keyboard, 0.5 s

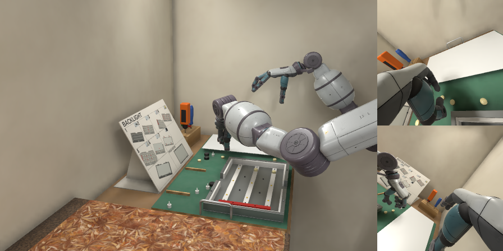R 380 325 1639, -37 93 9, -90 -38 21, 119, tips 21 -14 152, 30 130 154, 6 130 155. L 159 537 1460, 1 100 -1, 8 -1 -100, 8, tips 24 -38 133, 26 -78 135, 9 -54 93. Base. Camera 599, 0 28 96, 100 1 0

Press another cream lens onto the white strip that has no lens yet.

L> a11 f20 w11 x1
